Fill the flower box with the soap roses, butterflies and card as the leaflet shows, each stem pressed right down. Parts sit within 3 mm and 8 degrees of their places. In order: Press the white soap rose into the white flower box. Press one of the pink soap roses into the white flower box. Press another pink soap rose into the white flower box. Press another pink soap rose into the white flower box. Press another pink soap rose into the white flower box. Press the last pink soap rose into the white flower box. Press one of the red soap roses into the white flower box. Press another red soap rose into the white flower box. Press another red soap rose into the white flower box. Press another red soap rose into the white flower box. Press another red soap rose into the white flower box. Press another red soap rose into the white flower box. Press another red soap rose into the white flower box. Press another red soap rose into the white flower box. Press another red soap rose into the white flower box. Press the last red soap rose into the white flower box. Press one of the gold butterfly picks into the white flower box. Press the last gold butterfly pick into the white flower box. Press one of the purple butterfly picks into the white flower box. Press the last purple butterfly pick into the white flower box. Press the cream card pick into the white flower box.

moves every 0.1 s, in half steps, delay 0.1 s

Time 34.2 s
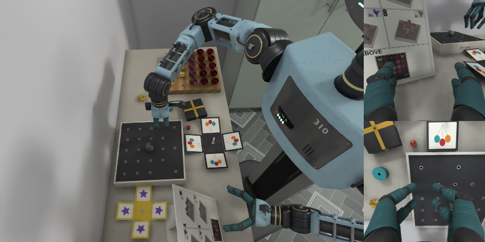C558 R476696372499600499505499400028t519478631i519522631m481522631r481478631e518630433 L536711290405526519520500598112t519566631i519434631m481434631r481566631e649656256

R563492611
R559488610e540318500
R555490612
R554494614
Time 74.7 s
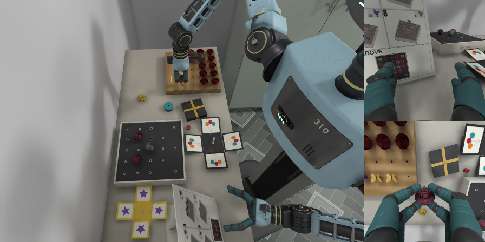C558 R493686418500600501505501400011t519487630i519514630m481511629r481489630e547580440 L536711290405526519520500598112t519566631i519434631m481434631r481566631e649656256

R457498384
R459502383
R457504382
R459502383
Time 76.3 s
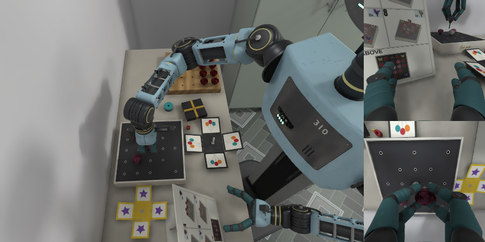C558 R465688338501600501505500400010t519487629i519514630m481511629r481490630e500641407 L536711289405526519520500598112t519566631i519434631m481434631r481566631e649656256

R495544481
R498540493
R500528497
hold
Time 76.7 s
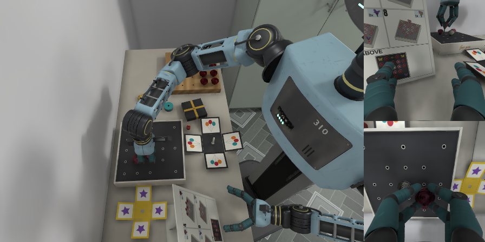C558 R464696334500600500505500400010t519487629i519514630m481511629r481490630e500644401 L536711289405526519520500598112t519566631i519434631m481434631r481566631e649656256

hold
hold
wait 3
R503498502
hold
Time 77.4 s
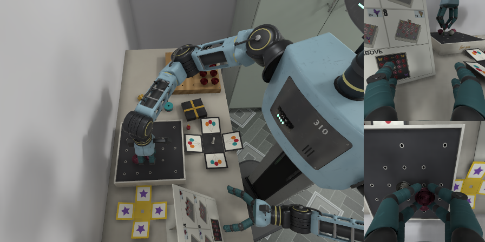C558 R464697334500600500505500400010t519487629i519514630m481511629r481490630e500645402 L536711289405526519520500598112t519566631i519434631m481434631r481566631e649656256

hold
R502500501i501488495m501494498r501509496
Ri501488495m501494498r501509496
Ri501488495m501494498r501509496
Ri501488495m501495498r501509496
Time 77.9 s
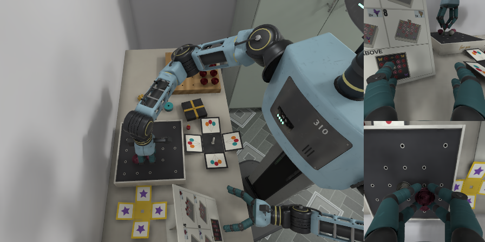C558 R464697334500600500505500400010t519487629i519514630m481511629r481490630e500645402 L536711289405526519520500598112t519566631i519434631m481434631r481566631e649656256

R502502501i501488495m501495498r501509496
R502504501i501488495m501495498r501509496
R502508501t499505499i501488495m501495498r501509496
R503510502i501488495m501495498r501509496
R503508502i501488495m501495498r501509496
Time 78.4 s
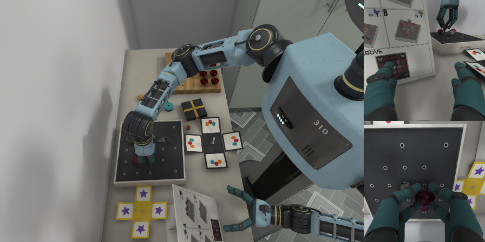C558 R464698335500600500505500400010t519487629i519514630m481511629r481490630e500645402 L536711289405526519520500598112t519566631i519434631m481434631r481566631e649656256

R503508502i501488495m502495498r501509496
R504506501i501488495m502495498r502509496
R503508500i501488495m502495498r502509496
R503510500i501488495m502495498r502509496
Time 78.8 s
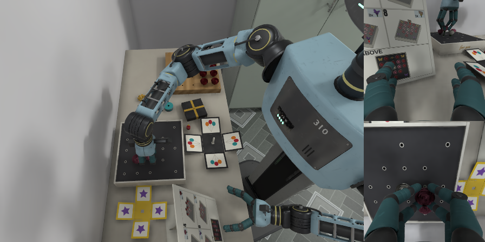C558 R464699335500600500505500400010t518487630i519514630m481511629r481490630e501645402 L536711289405526519520500598112t519566631i519434631m481434631r481566631e649656256

R503512500i502488495m502495498r502509496
R503512500i502488495m502495499r502509497
R503512500i502488495m502495499r502509497
R503514500i502488495m502495499r502509497
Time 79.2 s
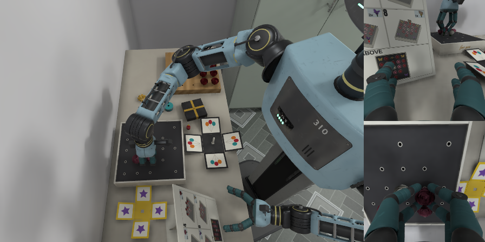C558 R464702335500600500505500400010t518487630i519514630m481511630r481490630e501646402 L536711289405526519520500598112t519566631i519434631m481434631r481566631e649656256

R502514501i502488495m502495498r502509496
R502514501i502488495m502495498r502509496
R502514501i502488495m502495498r502509496
R502512501i502488495m502495498r502509496
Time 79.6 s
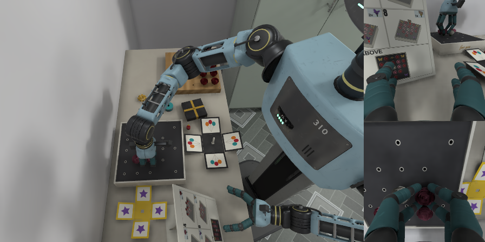C558 R464704335500600500505500400010t518487630i519514630m481511630r481490630e501647401 L536711289405526519520500598112t519566631i519434631m481434631r481566631e649656256

R502510501i502488495m502495498r502509496
R503508500i502488495m502495498r502509496
R503508500i502488495m502495498r502509496
R502498501i502488495m502495498r502509496
